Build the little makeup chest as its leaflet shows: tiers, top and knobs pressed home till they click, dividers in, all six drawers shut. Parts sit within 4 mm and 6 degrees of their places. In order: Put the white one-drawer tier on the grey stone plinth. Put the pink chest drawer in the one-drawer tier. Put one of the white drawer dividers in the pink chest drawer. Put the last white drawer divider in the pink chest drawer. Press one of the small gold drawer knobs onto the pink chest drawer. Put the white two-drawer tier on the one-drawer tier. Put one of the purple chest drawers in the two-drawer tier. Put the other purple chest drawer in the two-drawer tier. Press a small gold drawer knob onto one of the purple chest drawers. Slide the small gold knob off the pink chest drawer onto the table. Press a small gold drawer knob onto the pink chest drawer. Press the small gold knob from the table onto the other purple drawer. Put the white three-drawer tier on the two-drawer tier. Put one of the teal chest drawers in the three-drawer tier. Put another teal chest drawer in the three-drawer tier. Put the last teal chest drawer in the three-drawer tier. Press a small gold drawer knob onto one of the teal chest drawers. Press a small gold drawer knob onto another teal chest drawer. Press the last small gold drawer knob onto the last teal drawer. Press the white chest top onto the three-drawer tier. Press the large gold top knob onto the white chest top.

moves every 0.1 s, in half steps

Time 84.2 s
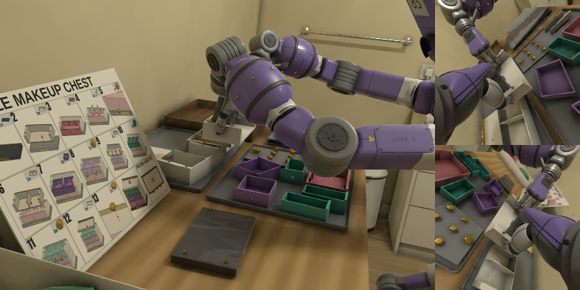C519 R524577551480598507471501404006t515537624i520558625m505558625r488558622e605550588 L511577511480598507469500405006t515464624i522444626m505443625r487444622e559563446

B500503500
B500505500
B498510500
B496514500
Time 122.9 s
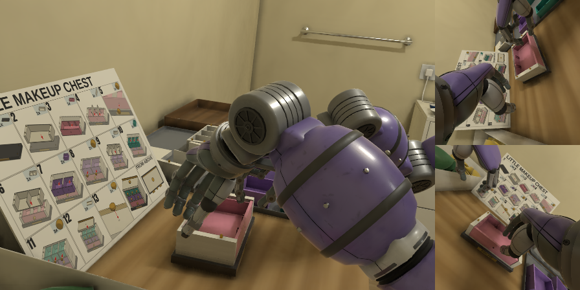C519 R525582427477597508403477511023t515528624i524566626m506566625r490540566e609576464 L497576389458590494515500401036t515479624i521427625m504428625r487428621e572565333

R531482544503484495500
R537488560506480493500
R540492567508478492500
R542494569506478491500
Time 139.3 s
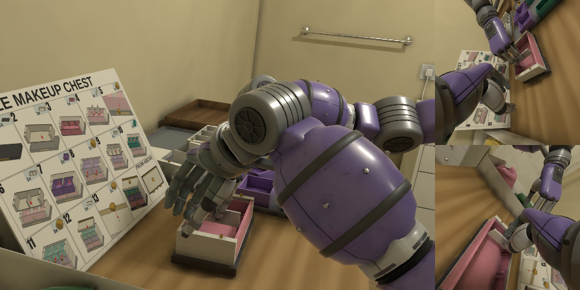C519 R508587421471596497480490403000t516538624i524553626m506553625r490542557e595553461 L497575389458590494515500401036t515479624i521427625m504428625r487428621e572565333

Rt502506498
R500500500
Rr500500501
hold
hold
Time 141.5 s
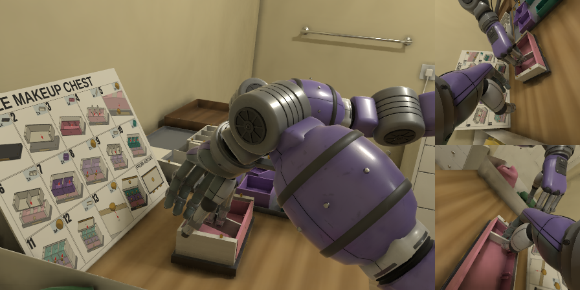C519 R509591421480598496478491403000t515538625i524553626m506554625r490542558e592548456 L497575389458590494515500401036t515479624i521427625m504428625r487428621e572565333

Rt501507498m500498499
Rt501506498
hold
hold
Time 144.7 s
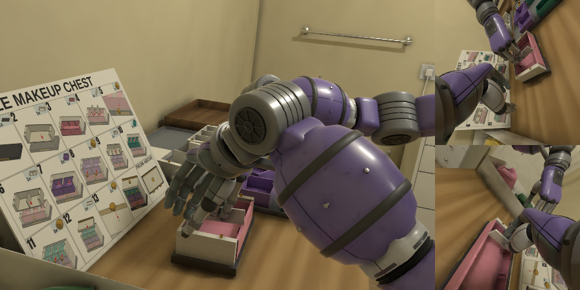C519 R510587421472596497479490403001t515538624i524553625m506554626r490542558e596551465 L497575389458590494515500401036t515479624i521427625m504428625r487428621e572565333

hold
hold
R500498498502504500500
R499496498501508502500
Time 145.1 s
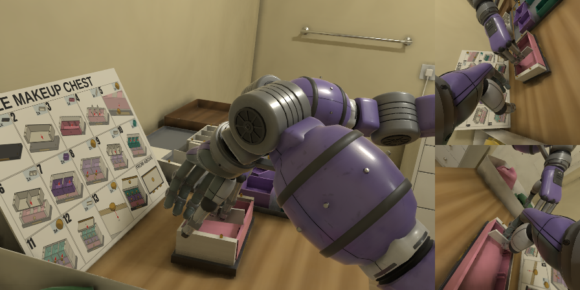C519 R510587421471596497478491403001t515538624i524553625m506554626r490542558e596552466 L497575389458590494515500401036t515479624i521427625m504428625r487428621e572565333

R496498499501508502500m500496498
R496500501501506502500
R496500501
R496502501500504500500
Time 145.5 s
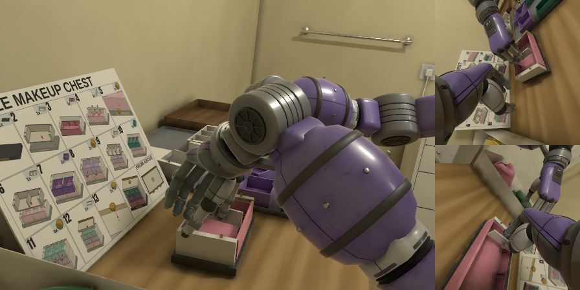C519 R509587421469595500474491404000t516538624i524553625m507554625r490542558e596552467 L497575389458590494515500401036t515479624i521427625m504428625r487428621e572565333

R498504500
R500504500
R500504500
hold
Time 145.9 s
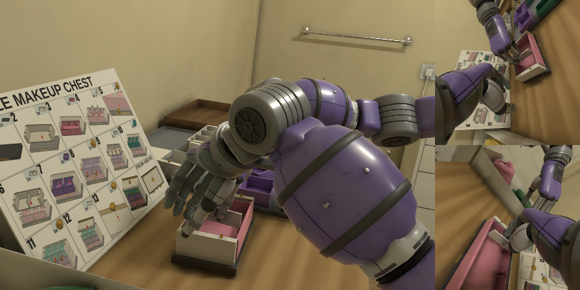C519 R509587421469595500472491404000t516538624i524553625m507554625r490542558e596552466 L497575389458590494515500401036t515479624i521427625m504428625r487428621e572565333

hold
hold
R500500500499498498500
R500500502499498494500
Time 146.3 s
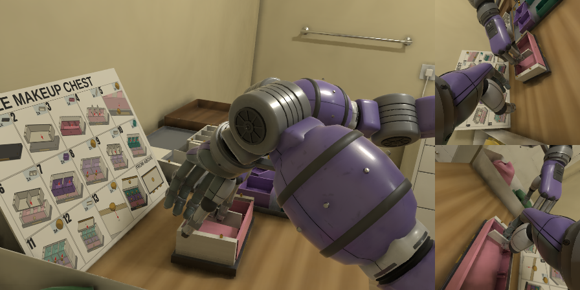C519 R509588421471596499473491404000t516538624i524553625m507554625r490542558e596552466 L497575389458590494515500401036t515479624i521427625m504428625r487428621e572565333

R500500502499498494500
R500502500499498494500
R500504500
R498506500
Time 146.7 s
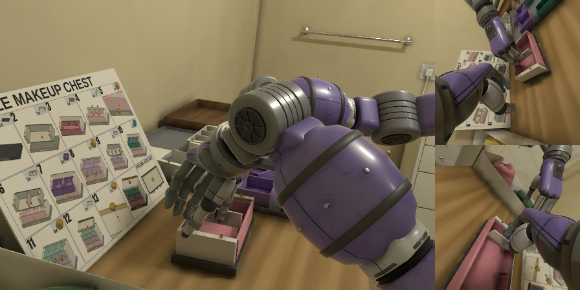C519 R509588421474597499473492404000t516538624i524553625m507554625r490542558e595550464 L497575389458590494515500401036t515479624i521427625m504428625r487428621e572565333

R500508500
R500508500t501507498i499498500
R500508500
R500508500
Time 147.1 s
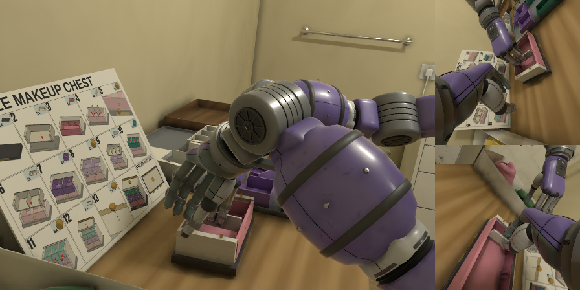C519 R509590421474597499473492404000t516538624i524553626m507554625r490542558e595551463 L497575389458590494515500401036t515479624i521427625m504428625r487428621e572565333

hold
hold
hold
R500506500
R500512500
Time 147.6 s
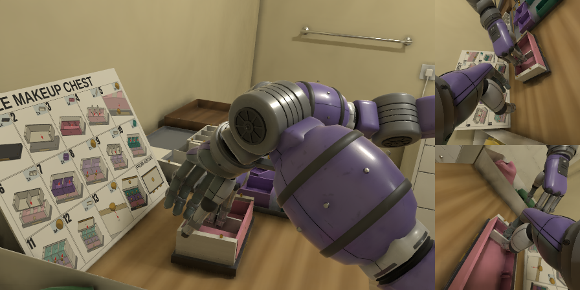C519 R509591421474597499473492404000t516538624i524553626m507554625r490542558e595552463 L497575389458590494515500401036t515479624i521427625m504428625r487428621e572565333

R500514498
R500514498
R500512500
R498510500
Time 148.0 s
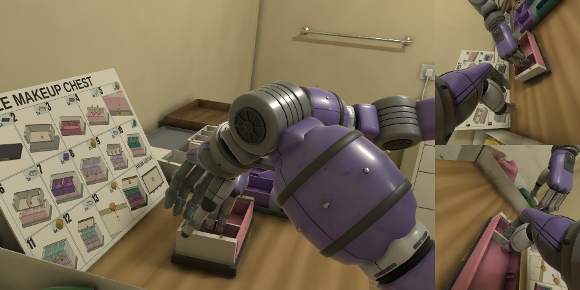C519 R509594421474597499473492404000t516538624i524553626m507554625r490542558e595553463 L497575389458590494515500401036t515479624i521427625m504428625r487428621e572565333

R498510500
R498510500
R500508500
R500508500
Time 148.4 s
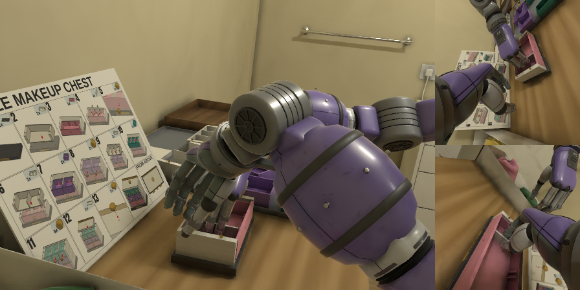C519 R508595421474597499473492404000t516538624i524553626m507554625r490542558e595553462 L497575389458590494515500401036t515479624i521427625m504428625r487428621e572565333

R500508500i499497499
Rt501508497
Rt501509497i499496498r500500499
Rr500501498
Rt501507498i500497499r500501499
R500504500t500502499i500499500m500499499r500500501
Rt500499500i500501500m500501500
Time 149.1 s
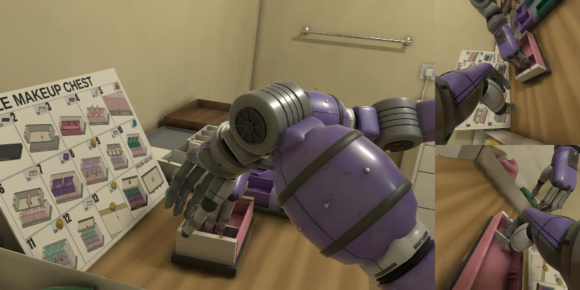C519 R508595421474597499473491404000t515538624i524553626m507554625r490543557e595554462 L497575389458590494515500401036t515479624i521427625m504428625r487428621e572565333

Rt500499500i499501500m500502500
R500502500t500498500i500502500m500502500
Rt500498500i500503500m500503500
Rt500494500i500507500m500506500r500499501
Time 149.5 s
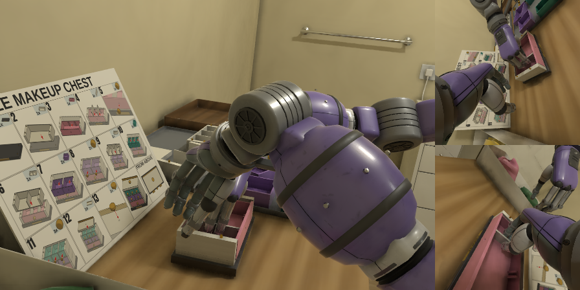C519 R508596421474597499473492404005t515535624i524555626m507556625r490543558e595554462 L497576389458590494515500401036t515479624i521427625m504428625r487428621e572565333

Rt500492500i500511500m500509500r500498504
Rt500494500r500499505
Rr500499505
Rr500499504
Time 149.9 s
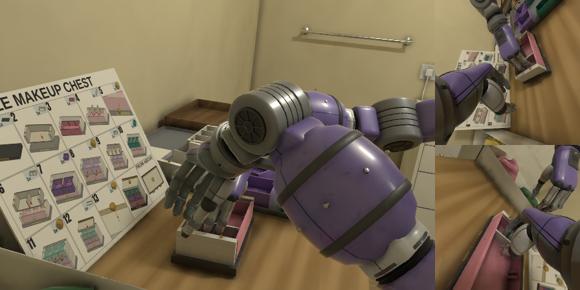C519 R508596421474597499473492404021t515528624i524565626m507565625r490541563e595554462 L497575389458590494515500401036t515479624i521427625m504428625r487428621e572565333

R502492500
R504482501
R504472501r500500501
R502466499
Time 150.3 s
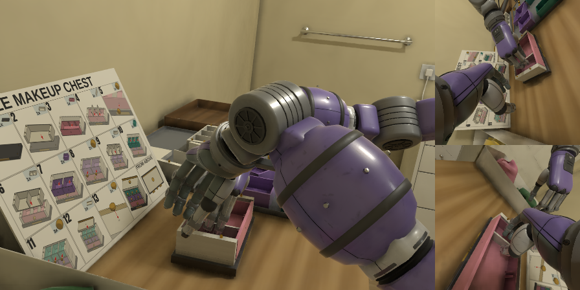C519 R509592421474597499473492404022t515528624i524566626m507565625r490540565e595553463 L497575389458590494515500401036t515479624i521427625m504428625r487428621e572565333

R502464499
R504464501
R508466508
R514470518
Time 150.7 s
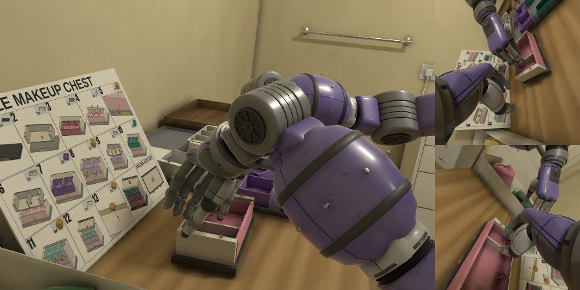C519 R510585421474597499473492404022t515528624i524566626m507565625r490540566e595551466 L497575389458590494515500401036t515479624i521427625m504428625r487428621e572565333

R523478532502500499500e513496542
R531484544
R540488558502500500500
R546494568502500500500
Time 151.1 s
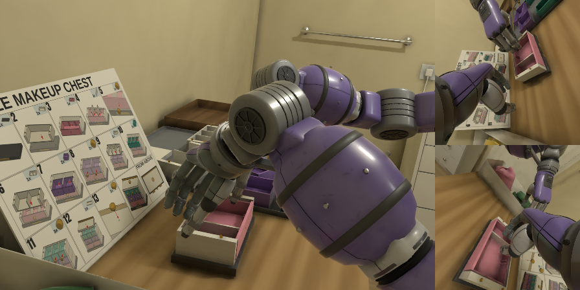C519 R516581430474597500473493404022t515528624i524566626m507565625r490540566e600551476 L497575389458590494515500401036t515479624i521427625m504428625r487428621e572565333

R550496575504500501500
R549496573
R551498573502500499500
R550498575502502499500
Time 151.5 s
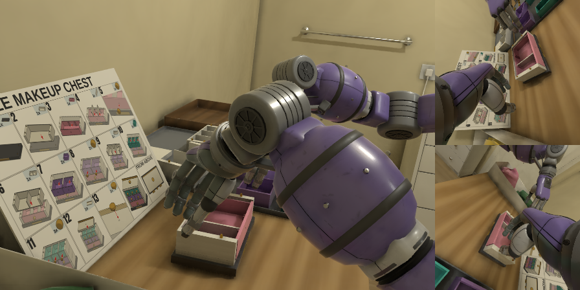C519 R527580446473596503473495404022t515528624i524566626m507565625r490540566e610555490 L497575389458590494515500401036t515479624i521427625m504428625r487428621e572565333

R554496578504502499500e556498558
R554494576504500501500
R551496573
R550498577502500499500
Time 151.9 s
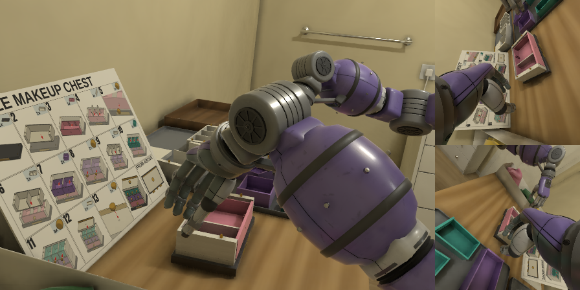C519 R539579462472596505472497404022t515528624i524566626m507565625r490540566e623555502 L497576389458590494515500401036t515479624i521427625m504428625r487428621e572565333

R550496577504500499500
R550496577
R548498575502500500500
R549500573502502500500e558486534
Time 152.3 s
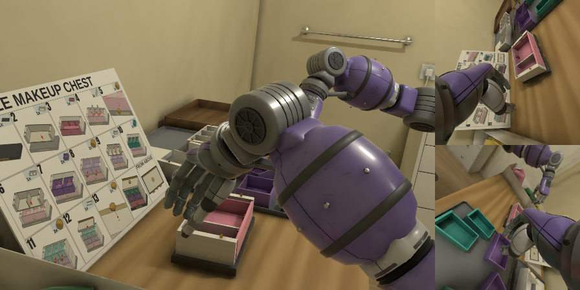C519 R549578478472596507472499404022t515528624i524566626m507565625r490540566e635554509 L497575389458590494515500401036t515479624i521427625m504428625r487428621e572565333

R549502573
R547504572
R547504572
R547506572
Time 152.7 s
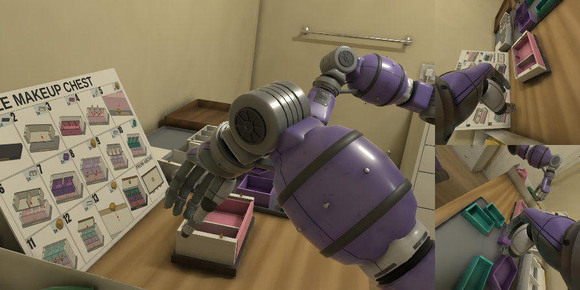C519 R560579494472596508471500404022t515528624i524566626m507565625r490540566e648551515 L497575389458590494515500401036t515479624i521427625m504428625r487428621e572565333

R549508573
R549508573
R547506570
R547506570
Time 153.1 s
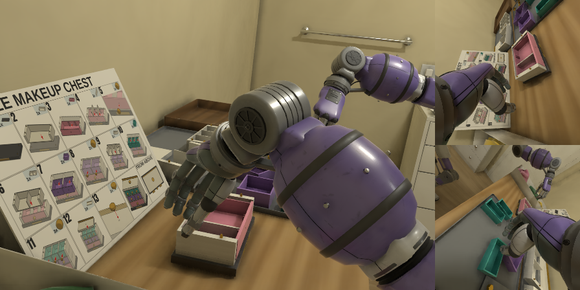C519 R571580510472596508472500404022t515528624i524566626m507565625r490540566e658548518 L497575389458590494515500401036t515479624i521427625m504428625r487428621e572565333

R549506573502502499500e539476509
R552506578
R552504578
R549506573
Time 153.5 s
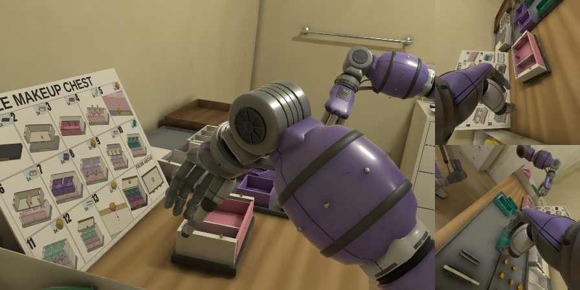C519 R582581526472596509471500404022t515528624i524566626m507565625r490540566e665544519 L497575389458590494515500401036t515479624i521427625m504428625r487428621e572565333

R544508568
R537510562
R526518547
R515528532
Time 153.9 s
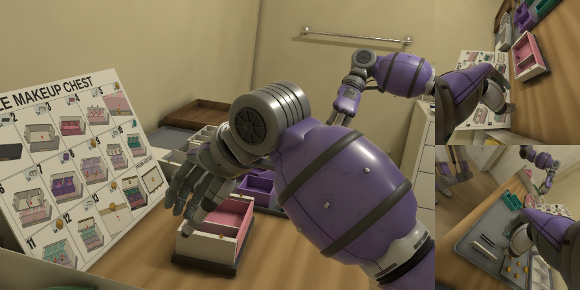C519 R590584539472596509471500404022t515528624i524566626m507565625r490540566e667543520 L497575389458590494515500401036t515479624i521427625m504428625r487428621e572565333

R508534520
R505534513
R502526509
R501518504
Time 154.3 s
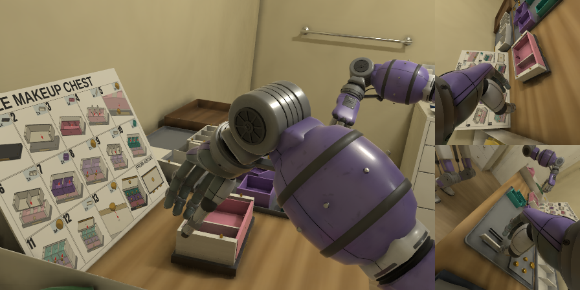C519 R591590542472596509471501404022t515528624i524566626m507565625r490540566e666545519 L497575389458590494515500401036t515479624i521427625m504428625r487428621e572565333

R501510502
hold
hold
hold
R500506500
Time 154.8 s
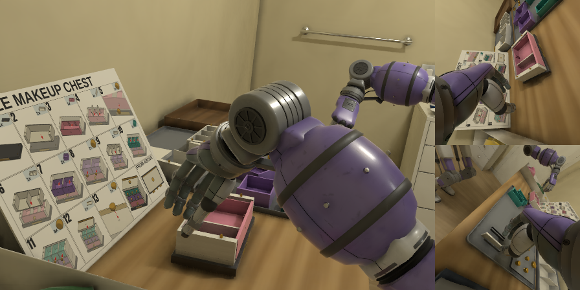C519 R591592542472596509471501404022t515528624i524566626m507565625r490540566e666545519 L497575389458590494515500401036t515479624i521427625m504428625r487428621e572565333

R500512500
R500520500498500501500
R500522498
R500522498
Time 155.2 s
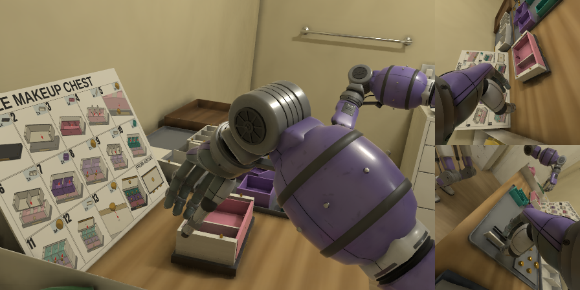C519 R591595542472596508471500404022t515528624i524566626m507565625r490540566e666547519 L497575389458590494515500401036t515479624i521427625m504428625r487428621e572565333

R500520500
R500518500
R500516500
R500512500e500498500
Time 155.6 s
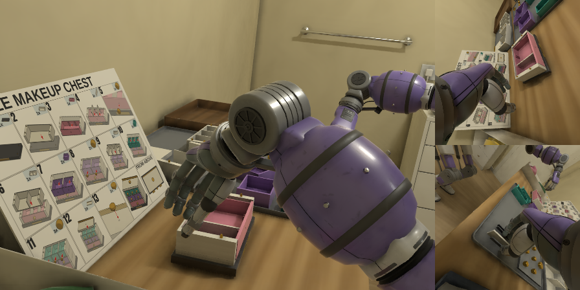C519 R591599542472596508471500404022t515528624i524566626m507565625r490540566e665548518 L497575389458590494515500401036t515479624i521427625m504428625r487428621e572565333

R500510500
hold
hold
hold
Rt500502500i500495499m500498500
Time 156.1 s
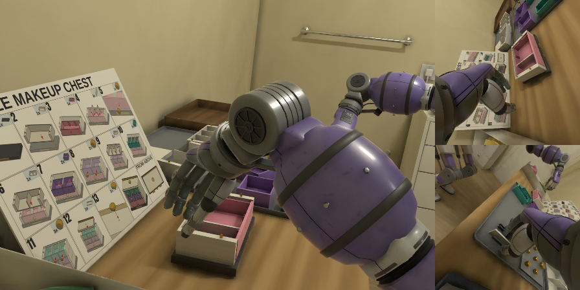C519 R591601542472596508471500404022t515528624i524566626m507565625r490540566e665548518 L497576389458590494515500401036t515479624i521427625m504428625r487428621e572565333

Rt500505500i500493499m500496500
hold
Rt500504500i500496500m500496500
Rt500504500i500496500m500496500
